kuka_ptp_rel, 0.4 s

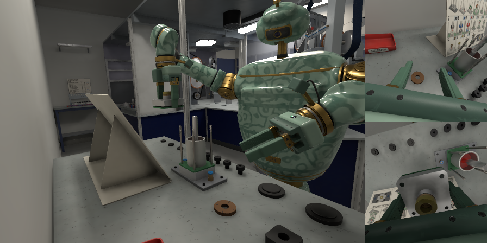R joints 141 42 -111 100 -99 111 -155, 496 -215 1069, 1 -1 -100, 13 99 -1, 82. L joints 71 59 -61 129 66 -47 -141, 533 111 985, 60 -67 -44, -74 -67 0, 57. Torso joints 235. Base. Camera 893 317 1125, -64 -74 -18, -75 66 -5

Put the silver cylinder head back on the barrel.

R: PTP_REL {A1 -4.72, A2 -13.78, A3 4.36, A4 -7.72, A5 1.84, A6 -2.31, A7 7.76}
R: GRIP(71.7)
